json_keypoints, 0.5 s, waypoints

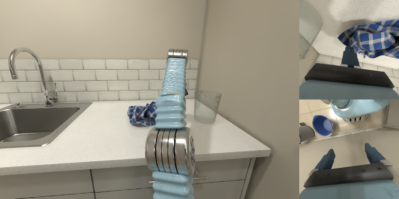R 313 -138 941, 0 0 -100, 0 100 0, 94. L 146 686 1016, 10 50 -86, -100 6 -8, 2. Camera -21 94 1203, 9 95 -29, 100 -9 0
{"right": {"points": [313.2, -137.9, 1061.4, 313.0, -195.1, 941.5, 313.0, -81.1, 941.3]}, "left": {"points": [134.0, 626.0, 1119.6, 134.5, 687.0, 1015.6, 156.7, 685.7, 1017.4]}}

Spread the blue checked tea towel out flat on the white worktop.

{"right": {"points": [313.1, -138.1, 1061.3, 313.0, -195.1, 941.3, 313.0, -81.1, 941.3]}, "left": {"points": [126.0, 589.1, 1160.9, 129.9, 661.1, 1064.3, 149.7, 665.5, 1070.7]}}
